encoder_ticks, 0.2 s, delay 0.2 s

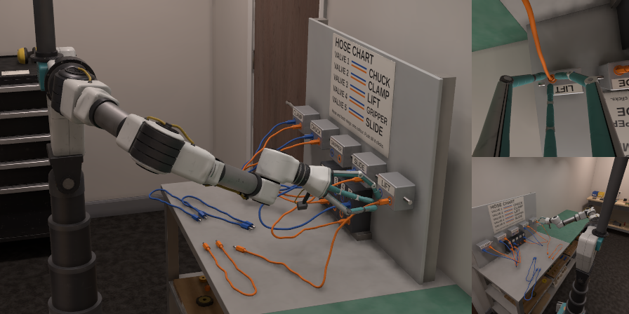R joints 80 72 -109 96 -9 -31 55, 746 -476 219, 91 -12 -40, 35 75 56, 22, tips 0 -17 200, 14 9 200, -15 8 200. Torso joints 456. Base. Camera -143 -2156 1025, 28 90 -34, 96 -29 1
2953,2873,802,3142,1941,1701,2675,22,0,-17,200,14,9,200,-15,8,200,456,0,0,2048

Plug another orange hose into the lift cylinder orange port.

2660,2870,1097,2992,1319,1771,3085,21,0,-17,200,15,9,200,-15,8,200,456,0,0,2048
